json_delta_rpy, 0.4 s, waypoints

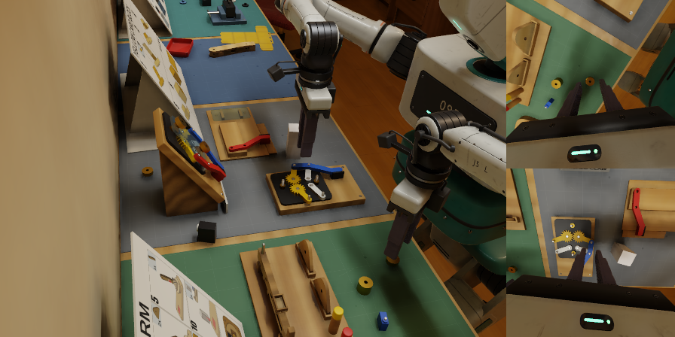R 341 -178 92, 0 0 -100, -26 -97 0, 24. L 283 112 56, 1 0 -100, -89 -45 -1, 44. Base. Camera 780 531 700, -31 -71 -64, -93 37 5

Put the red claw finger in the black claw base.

{"right": {"position": {"x": 30.2, "y": -23.9, "z": 28.9}, "rotation": {"roll": 0.0, "pitch": 0.1, "yaw": 3.3}, "grip": 0.23}, "base": {"forward": -0.1, "left": 0.0, "turn_left": 0.0}}
